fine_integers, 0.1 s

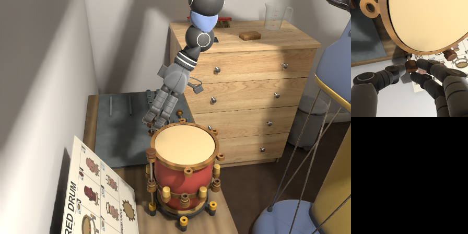R 800 -3 288, 52 14 -84, 14 96 24, 13, tips 0 -18 176, 15 23 178, -15 12 176. Base. Camera 889 672 782, -19 -79 -58, -98 21 3
80024,-336,28799,2733,25821,2674,1297,0,-1805,17550,1517,2265,17824,-1517,1218,17632,0,0,0

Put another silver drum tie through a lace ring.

79882,-257,27710,2719,25792,2668,0,0,-590,17058,1517,369,17122,-1517,1058,17596,-1,0,1
